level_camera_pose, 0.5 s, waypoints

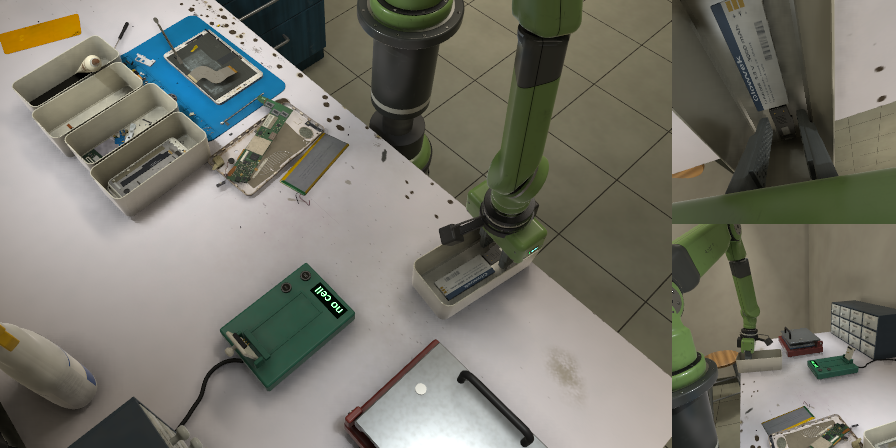R 232 780 422, 13 99 8, -54 0 84, 32. Camera 1533, -2 85 52, 100 2 0
R558695356513599508446500584032

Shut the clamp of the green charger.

R557688355513599508446500584032
